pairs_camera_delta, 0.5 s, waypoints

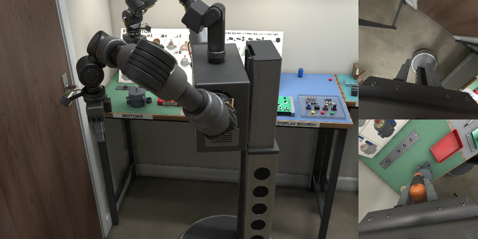R -206 -292 1945, 4 86 51, 83 25 -49, 31. L -241 42 1236, 5 86 52, -13 -51 85, 39. Base. Camera 962, -4 -86 -51

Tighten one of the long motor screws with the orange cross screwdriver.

R: position x=+0 y=+3 z=+4 rotation rx=+1.0 ry=+19.0 rz=+11.4 grip=-9 | L: position x=+0 y=+0 z=+0 | base forward=+0 left=+0 turn_left=+0.0
